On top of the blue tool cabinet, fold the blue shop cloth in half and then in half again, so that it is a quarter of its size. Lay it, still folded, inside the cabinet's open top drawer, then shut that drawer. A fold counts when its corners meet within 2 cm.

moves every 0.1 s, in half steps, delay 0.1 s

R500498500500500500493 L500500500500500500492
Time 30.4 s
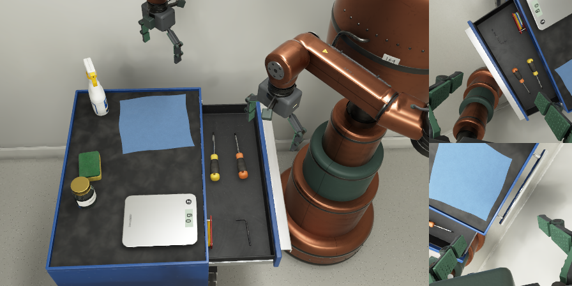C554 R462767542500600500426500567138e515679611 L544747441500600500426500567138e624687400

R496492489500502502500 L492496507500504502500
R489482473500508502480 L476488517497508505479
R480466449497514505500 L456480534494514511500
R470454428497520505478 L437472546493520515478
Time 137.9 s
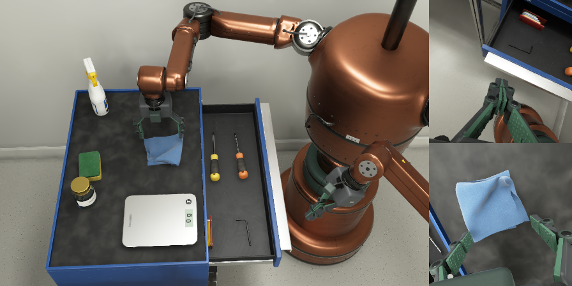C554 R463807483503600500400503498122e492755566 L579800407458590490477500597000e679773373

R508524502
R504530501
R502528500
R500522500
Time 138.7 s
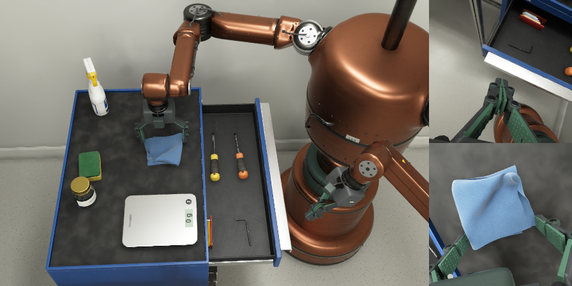C554 R464814483503600500400503497130e492757567 L579800407458590490477500597000e679773373

hold
R502502500500498498500
R502504500500498498494
R504502501
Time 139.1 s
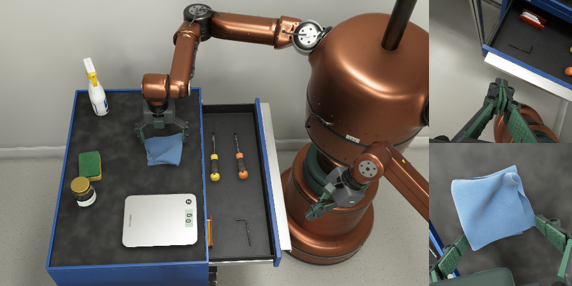C554 R464814483503600500400503497131e492757567 L579800407458590490477500597000e679773373

R504502499500500498490
R506502499
R508502502501500496493
R508502502
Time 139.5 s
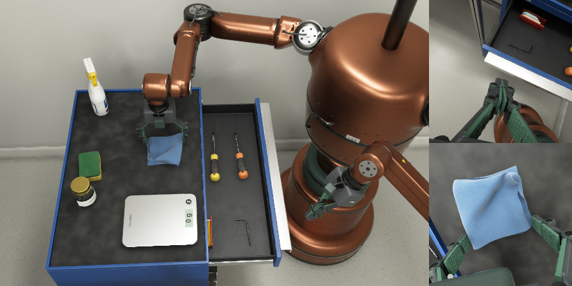C554 R465813483503600500400503497121e492757567 L579800407458590490477500597000e679773373

R508500502501500496492
R508502502
R508502500501500496493
R508502500
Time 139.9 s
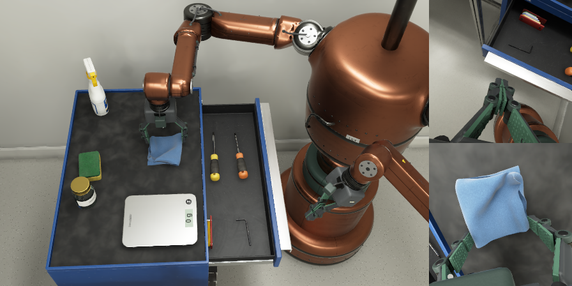C554 R466813483503600501400503497111e492757567 L579800407458590490477500597000e679773373

R508502500501500496494
R508502502
R508502502
hold
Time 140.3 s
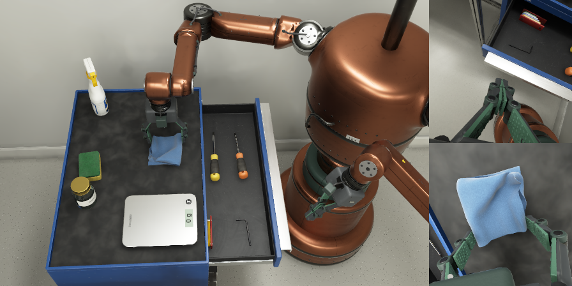C554 R466812483503600501400503497104e492757567 L579800407458590490477500597000e679773373

hold
hold
R504504501499500496497
R506504501499500496493
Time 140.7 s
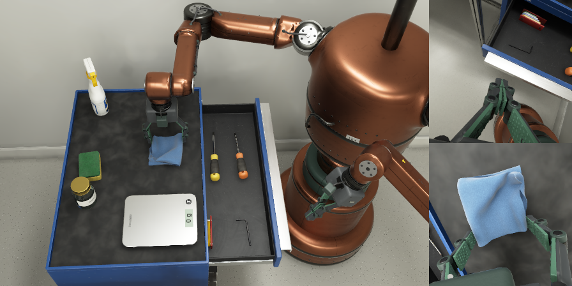C554 R467812483504600501400504497104e492757567 L579800407458590490477500597000e679773373

R506504501
R508502502
R506488501
R504470503
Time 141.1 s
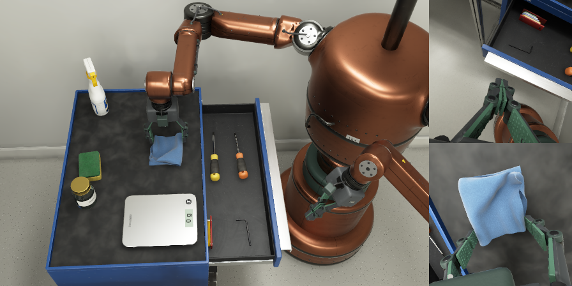C554 R468811483504600500400504497098e492756568 L579800407458590490477500597000e679773373

R498456502500502498500
R494452501500502498490
R488464498501500494490
R482478498500500490470
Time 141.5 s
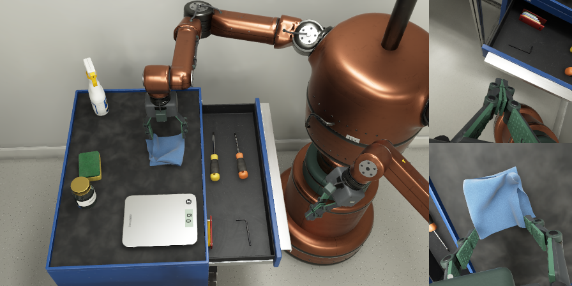C554 R467805483505600501400505497096e492754567 L579800407458590490477500597000e679773373

R476490497500500488500
R473494501501500486466
R472496498501500486500e496498473
R470496498499500485468e496490473
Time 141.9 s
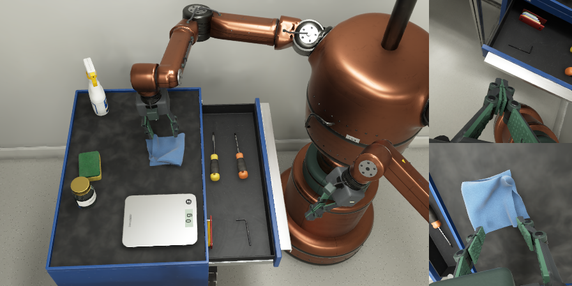C554 R463803483513599501401513497065e491754563 L579800407458590490477500597000e679773373

R470496498499500485500e494486468
R472496498499500485471e495490466
R472496498501500486500e496492462
R471496500500500488476e494488460
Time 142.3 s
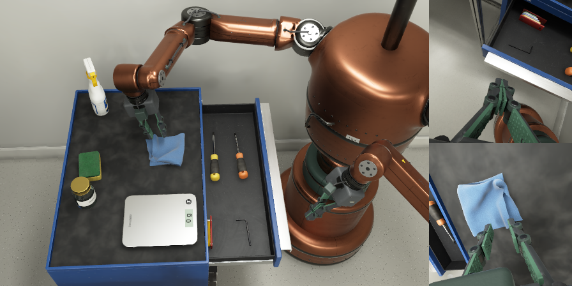C554 R458802482523597501403523497029e490753558 L579800407458590490477500597000e679773373

R472496498500500488500e496488460
R474496499500500488500e498488461
R482498498
hold
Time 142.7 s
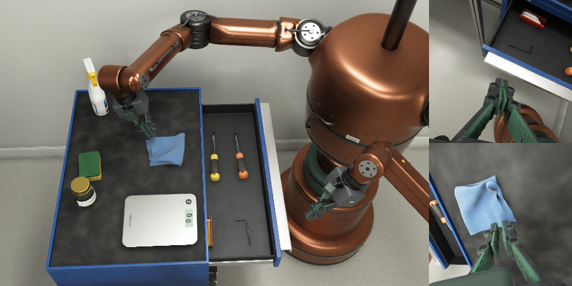C554 R453802482531595501405531497009e490751551 L579800407458590490477500597000e679773373

R498498502
hold
hold
L485496513
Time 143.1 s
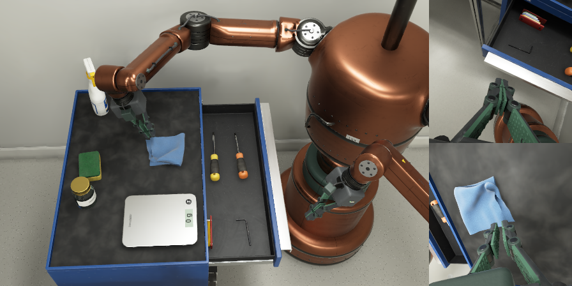C554 R452801482531595501405531497009e490750549 L579800407458590490477500597000e679773373

L467492530
L444488552500502498500
L426486568501502496500
L414482580501504496500
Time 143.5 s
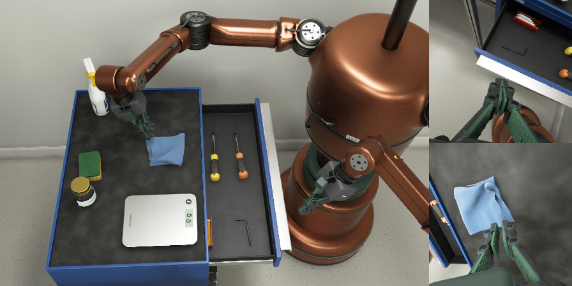C554 R452801482531595501405531497009e490750549 L572799412459591491477500597000e672773373

L407480585
L404478588501502496500e360462532
L404478588501502496500e367442538
L404478588e374444545
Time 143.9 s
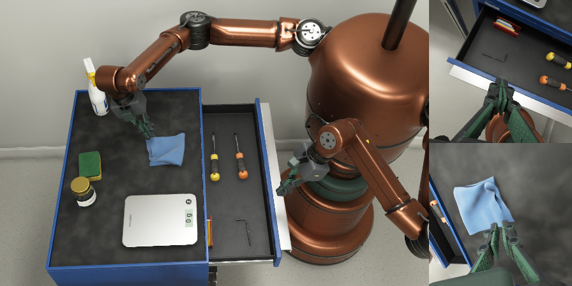C554 R452801482531595501405531497009e490750549 L556796427461592492479500598000e647770377

L404480588500504498500e381458553
L404484588500504498500
L404488588500504498500
L404492590502502498500
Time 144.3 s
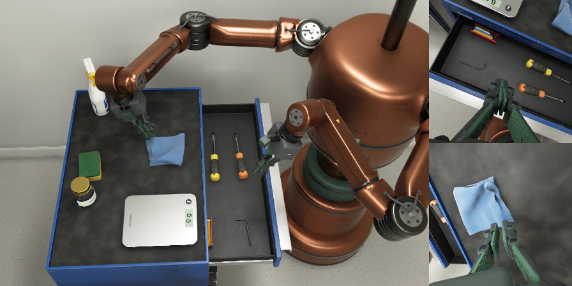C554 R452802482531595501405531497009e490751549 L539793442464593492480501598000e625762385

L402496590502502498500
L402502588502502498500
R502500500500500498504 L400508585500504498500
R502502498499502496500 L400512585500504498500
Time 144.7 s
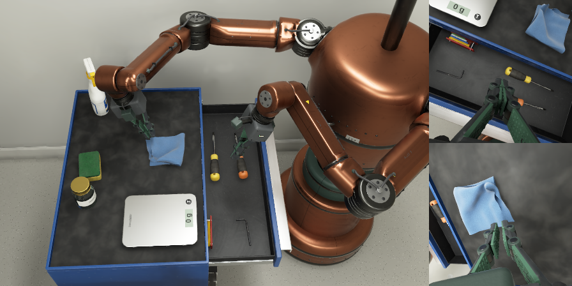C554 R452802482531595501405531497009e490750549 L521792457466594493481500598000e607758399

R503504496499502494500e503492496 L400516585
R503510496499502494500e501490494 L402518586502502498500
R500514498499500494500e500492490 L403520584502502498500
R500520500499500494500 L408520579502504498500
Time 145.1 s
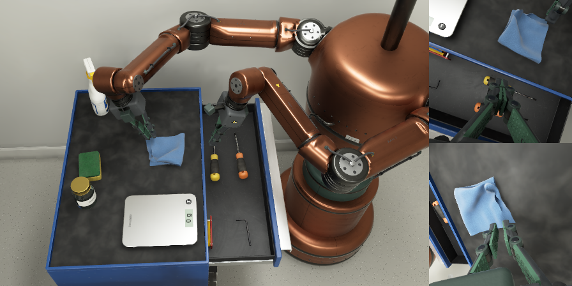C554 R453803482534594501406534498013e490750548 L504795471469595494483500599000e593755417

R498522500499500494500 L415524572
R500524500 L436532554
R500520498 L456544534
R502516500 L474550515
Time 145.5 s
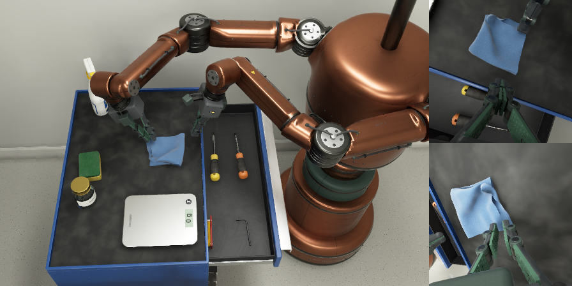C554 R452807482537593501407537498013e490751546 L490800483470595495485500599000e584753436

R502512500 L485552503
R502510500 L488542500
R500506500 L490528498
L492514498
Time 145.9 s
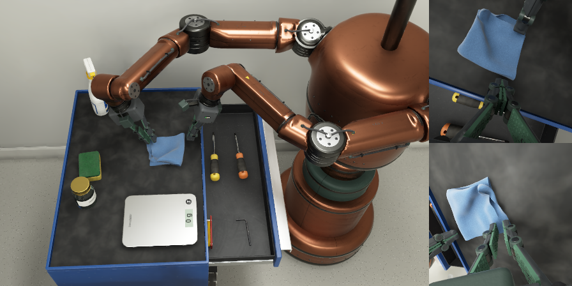C554 R452809482537593501407537498013e489752546 L487808484469595495485500599000e583757440

L496504499500500500500
hold
hold
hold
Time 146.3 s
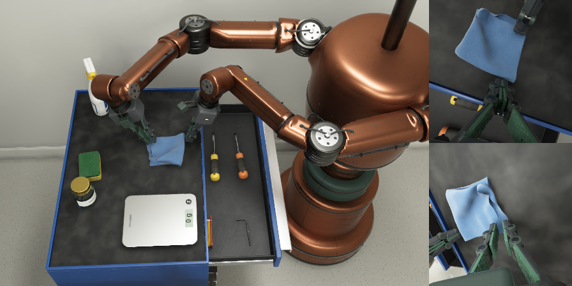C554 R452809482537593501407537498013e489752546 L486810484469595495485500599000e583758441

L502500498
hold
R502502498
R504502499
R506502499
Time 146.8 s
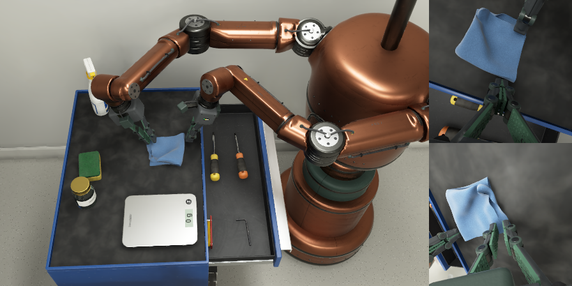C554 R452809482537593501407537498013e489752546 L486810484469595495485500599000e583758441

R510502502
R512502502
R516502503
R516502503500500498500
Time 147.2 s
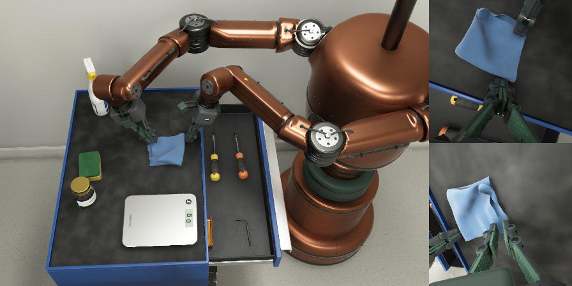C554 R453809482537593501407537498012e489752547 L486810484469595495485500599000e583758441

R518502502
R518502502
R518502502
R516502503
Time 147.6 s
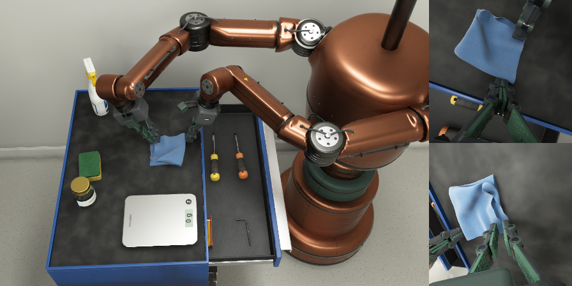C554 R456809482537593501407537498012e490752550 L486810484469595495485500599000e583758441

R512502502
R510502502
hold
hold
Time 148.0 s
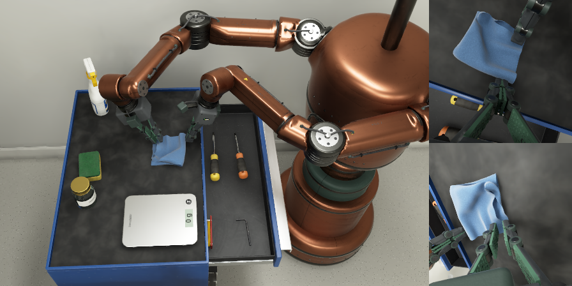C554 R458809482537593501407537498012e490752551 L486810484469595495485500599000e583758441

hold
R504502501501500513500
R506504501501500525500
R510504502500500537500
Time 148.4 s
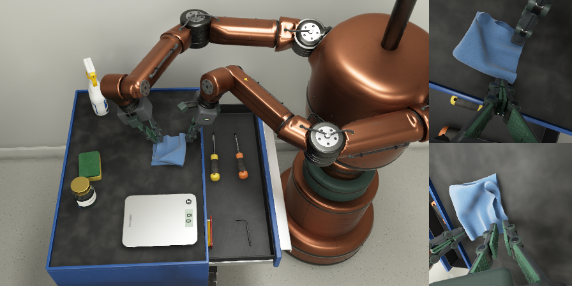C554 R458809482534594501406534498012e490752552 L486810484469595496485500599000e583758441

R512504502500500541500
R510502502499500543500
R510502500499500543500
R508500500500498541500
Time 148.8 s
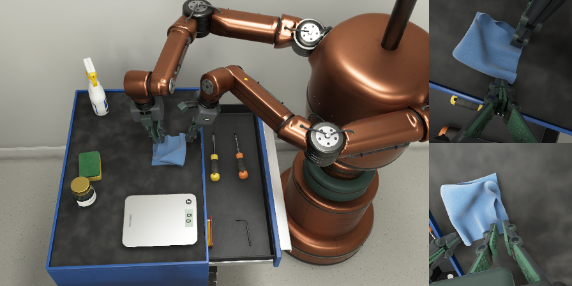C554 R459810483510599501401510498013e491749562 L486810484469595496485500599000e583758441

R508498500499498536507
R506498499499500524500
R502500500500500512511
R498500500501500504500
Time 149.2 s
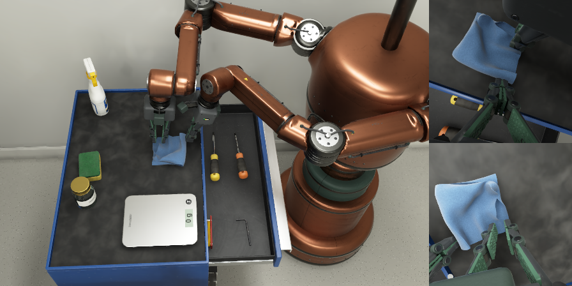C554 R461809483490600500400490498021e492747569 L486810484469595496485500599000e583758441

R492500498
R490502500500500490500e497498487
R490504500501500476500e495498476
R492506500500500463500e491508465
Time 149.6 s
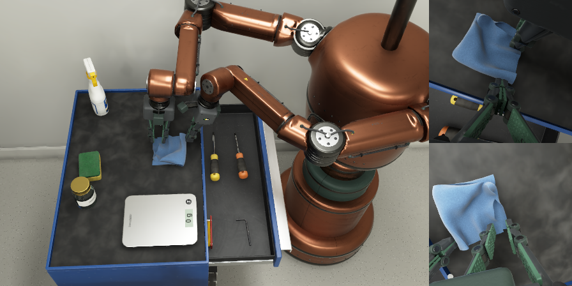C554 R459809483492600500400492498025e492746568 L487810484469595495485500599000e583758441

R492506498500500461500e490512459
R496504499500500469500
R498502498500500480497
R504504499500500488500
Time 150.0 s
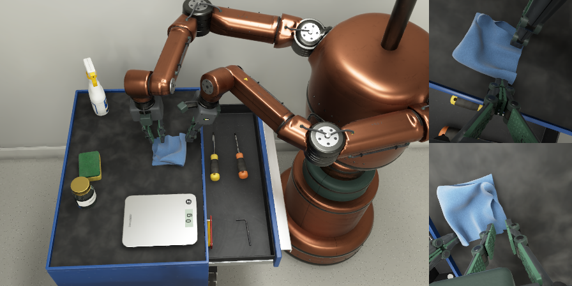C554 R458810483512599501401513498024e491748563 L486810484469595495485500599000e583758441

R506506499500500492495
R508506500499500494500
R510504500499500494497
R512506500500500492500
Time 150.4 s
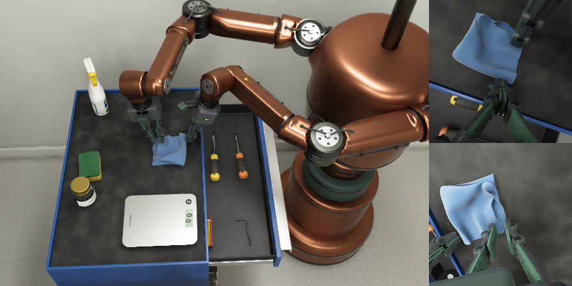C554 R459810483517599500401517498018e491748561 L486810484469595495485500599000e583758441

hold
R506504501501500494500
hold
hold
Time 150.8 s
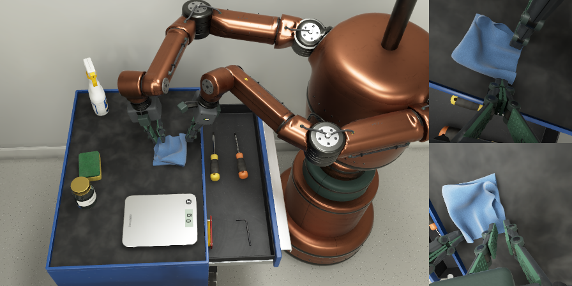C554 R460810483520598501402520498016e491748560 L486810484469595495485500599000e583758441

hold
R506506501
R510504500500500500500
R512504500
R512504500500500502500
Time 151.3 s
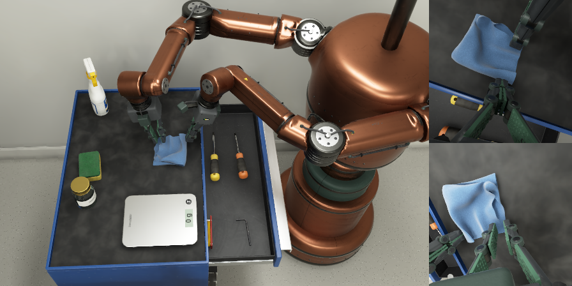C554 R460810483521598501402521498016e491748560 L486810484469595495485500599000e583758441

R510504500500500510500
R510504500500500518500
R508502502500500529500
R508502500499500533500 Le501488496
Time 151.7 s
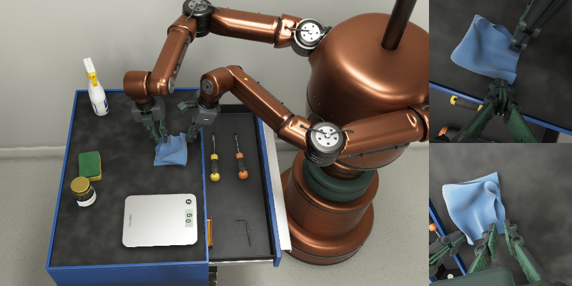C554 R461810483515599501401515498016e491748563 L486810484469595495485500599000e583758441

R506500499499500524500 Le499460494
Le500432492
L500498500e501412496
Le504404503
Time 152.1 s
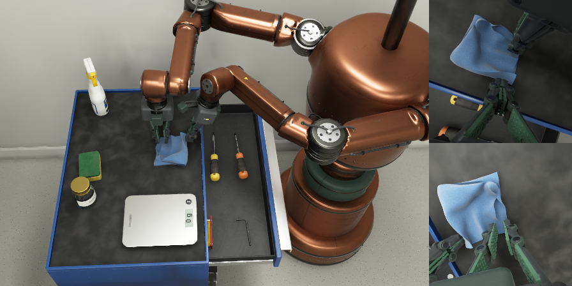C554 R462810483500600500400500498016e492746567 L486810484469595495485500599000e583753440

Le503402515
L502498498e506406522
Le508408532
Re500504500 Le509414543
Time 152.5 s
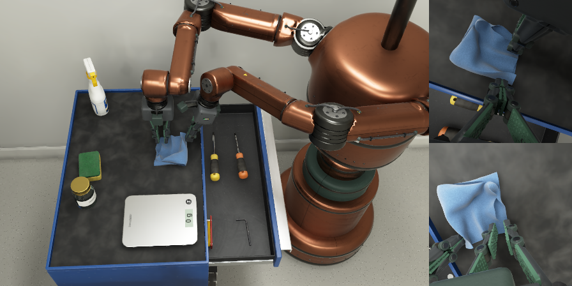C554 R462810483500600500400500498016e492746567 L486810484469595495485500599000e583737442

Le509418553
Le510428559
L500498498e509438565
Le508448571
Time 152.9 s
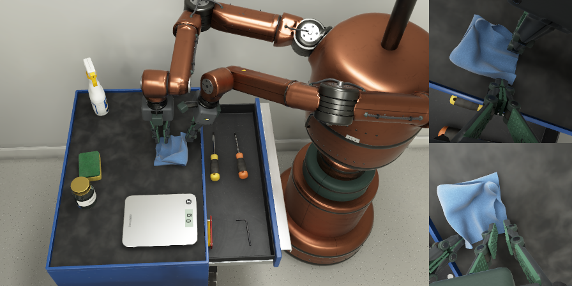C554 R462810483500600500400500498016e492746567 L486810484469595495485500599000e585722450

Le509456573
Le511464576
Le511472576
R502500500500500502500 L502496498e510478571
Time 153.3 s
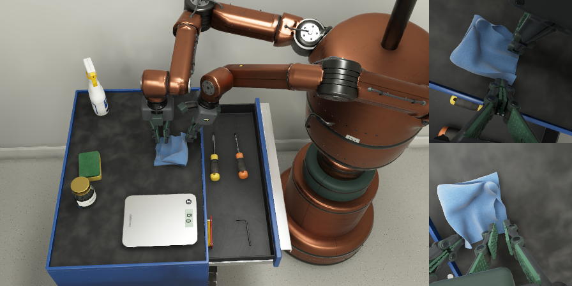C554 R462810483500600500400500498016e492747567 L486810484469595496485500599000e586714462

R504500501500500510500 L508484500e512476551
R506498501500500520494 L515470499
R508500500500500520500 L523462499
R508500500500500512492 L526458495e519458477
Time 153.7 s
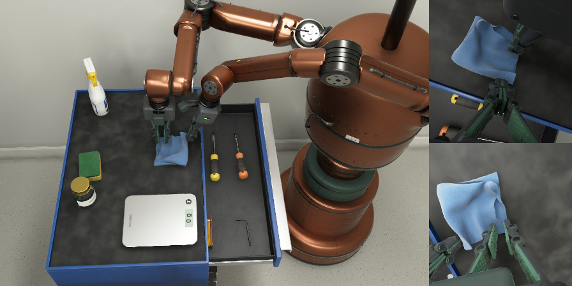C554 R463810483496600500400496498015e492746568 L487808484469595496485500599000e588709471

R508502500 L535458487e524452456
R508502500500500500500 L544458474e528446443
R506502499500500490500 L557456463e537440432
R502500500502500480500 L565454454e547434432
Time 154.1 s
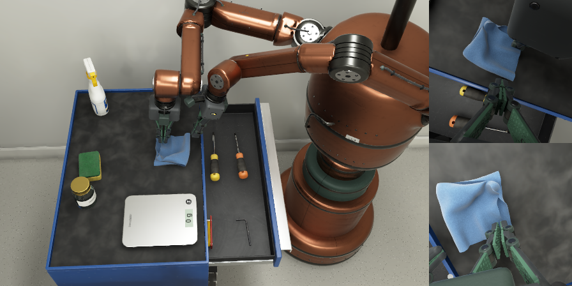C554 R464810483490600500400490498004e493746570 L493801482469595495485500599000e593701466

R500500500500500482500 L567454451e551434441
L567458451e553438454
L558464459e546450465
L545474469e536464475
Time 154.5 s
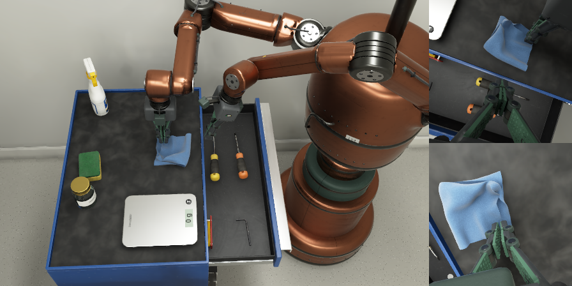C554 R464810483500600500400500498004e492746568 L504793474469595495485500599000e601689456

L524486481
L510494490
R500500500
hold
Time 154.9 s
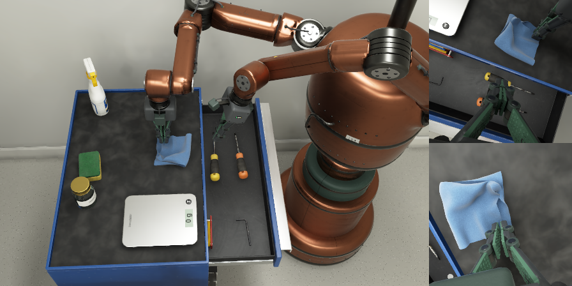C554 R464810483500600500400500498004e492746568 L509790470469595496485500599000e606684453

hold
hold
R498502500502498482500 L502500500
R496502499501498467509
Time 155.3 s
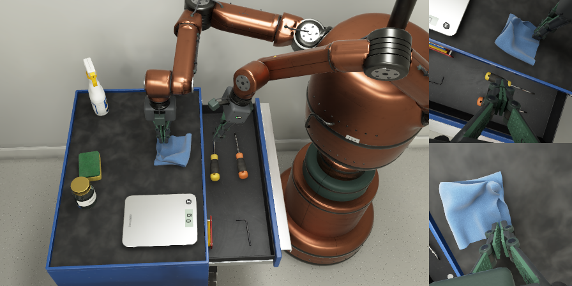C554 R464810483500600500400500498004e492746568 L510790470469595496485500599000e606684453

R498502500501498467500
R504500501501500478521
R512498500500500492500
R518498500500500500521
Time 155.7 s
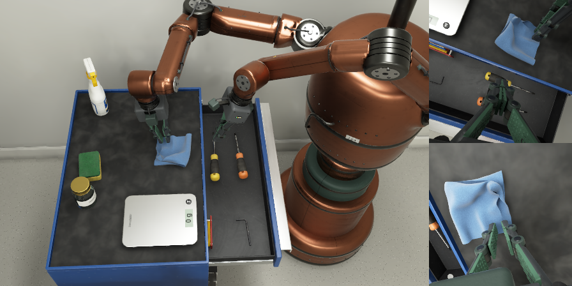C554 R464810483517599500401517497020e491748564 L510790470469595495485500599000e606684453

R520500500500500508500
R522500501501500513521
R522502503501500513500
R522502501500500510519
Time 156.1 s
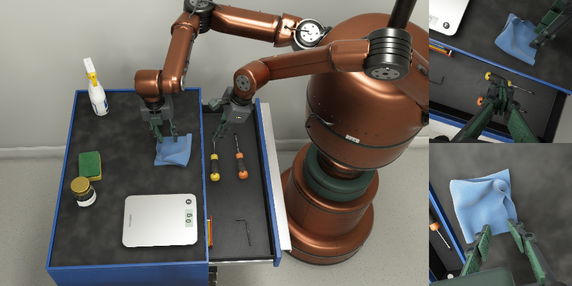C554 R467809483512599501401512497047e492747566 L510790470469595495485500599000e606684453

R520502502500500508500
R520502502499500506522
R520504502
R520504500500500502518
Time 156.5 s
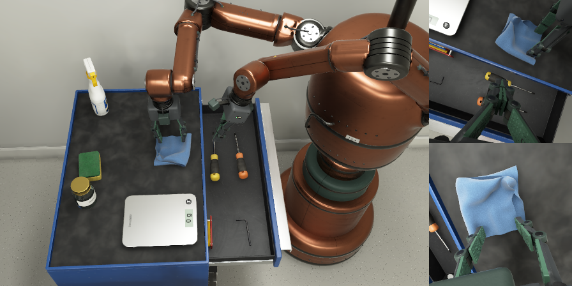C554 R471809483507600500400507497072e492746568 L510790470469595496485500599000e606684453

R520506500502500502500
R516504499500500500500
R510498500500500490500
R504490501500500480500
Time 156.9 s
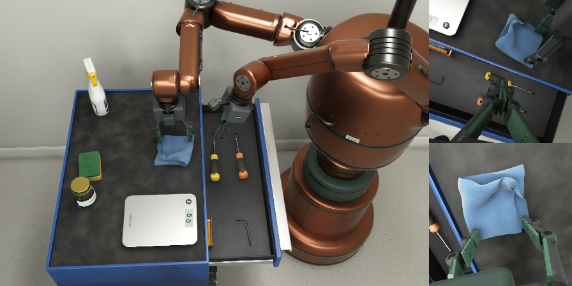C554 R474810483506600500400506497087e493746570 L510790470469595496485500599000e606684453

R500476500500500488500e498490489
R500464498500504500493e502480500
R503454496502526511500
R503452495504554509487
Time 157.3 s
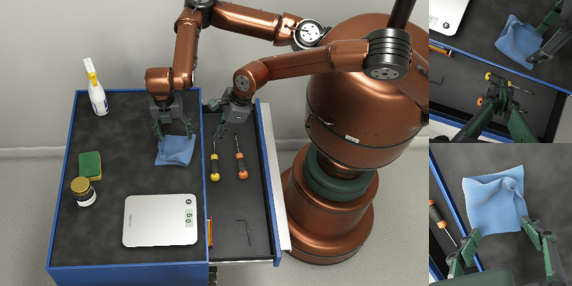C554 R474806483512599500401512499085e493745569 L510790470469595495485500599000e606684453

R500458488507576508500
R497466477507586506493
R497476465507588506500
R497482454507590506490
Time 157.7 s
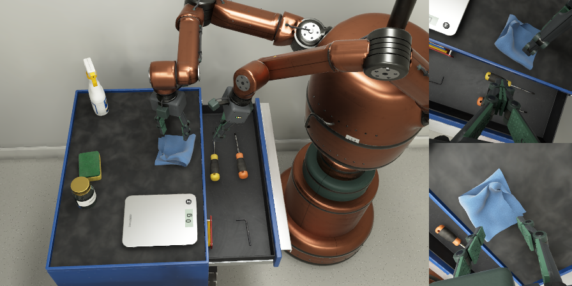C554 R474799481507600500409506542068e493742568 L510790470469595495485500599000e606684453

R497488448507590508500
R495490446507590508489e490498441
R495492446507590508500e492498441
R497492444507590508490e494498442
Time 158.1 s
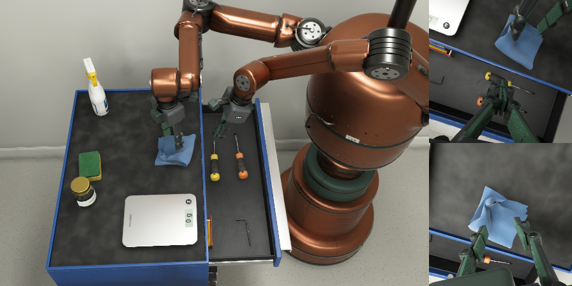C554 R473797472503600502443500582054e491742559 L510790470469595495485500599000e606684453

R497496448507590508500e495498438
R496500452505586507500
R497510465503562505500
R501518478502534502500
